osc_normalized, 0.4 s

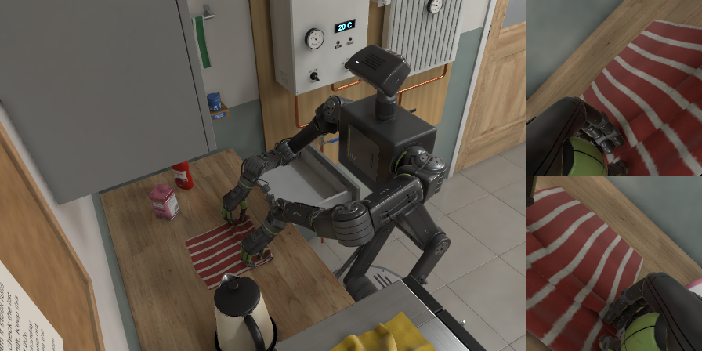R 507 -187 930, 2 0 -100, 100 7 2, 13, tips 15 33 124, 21 61 126, 4 61 125, -13 62 122, -27 64 109. L 525 7 929, 4 0 -100, -99 17 -3, 14, tips 15 -32 124, 21 -61 125, 4 -61 125, -13 -62 122, -28 -64 109. Base. Camera 802 875 2002, -29 -73 -62, -90 43 -9

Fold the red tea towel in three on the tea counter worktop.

[-0.002, 0.002, -0.069, 0.000, 0.000, 0.000, 0.71, 0.000, 0.000, 0.000, 0.000, 0.000, 0.000, 0.000, 0.000, 0.000, 0.000, 0.000, 0.000, 0.000, 0.000, 0.000, -0.003, 0.001, -0.055, 0.000, 0.000, 0.000, 0.71, 0.000, 0.000, 0.000, 0.000, 0.000, 0.000, 0.000, 0.000, 0.000, 0.000, 0.000, 0.000, 0.000, 0.000, 0.000, 0.000, 0.000, 0.000]
